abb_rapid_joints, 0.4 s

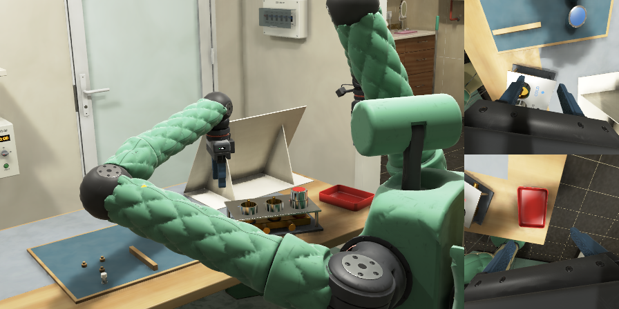R joints 163 -15 119 128 27 60 -79, 398 -559 214, 0 0 -100, 9 -100 0, 110. L joints 105 15 -83 99 106 -98 134, 658 -148 156, 0 0 -100, 74 -68 0, 66. Torso joints 456. Camera -335 1214 737, 55 -79 -29, -83 -56 -3
T_ROB_R: MoveAbsJ [162.7,-15.3,118.8,127.6,26.9,59.7,-79.3], vmax, fine, tool0;
T_ROB_R: g_MoveTo 110.0;
T_ROB_L: MoveAbsJ [105.4,14.6,-83.3,99.1,106.0,-97.9,134.0], vmax, fine, tool0;
T_ROB_L: g_MoveTo 66.0;
Set_torso [456.1];

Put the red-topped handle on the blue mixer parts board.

T_ROB_R: MoveAbsJ [162.8,-15.4,118.8,127.4,26.9,59.9,-79.2], vmax, fine, tool0;
T_ROB_L: MoveAbsJ [107.5,9.9,-82.1,101.9,108.8,-96.9,141.7], vmax, fine, tool0;
Set_torso [454.4];
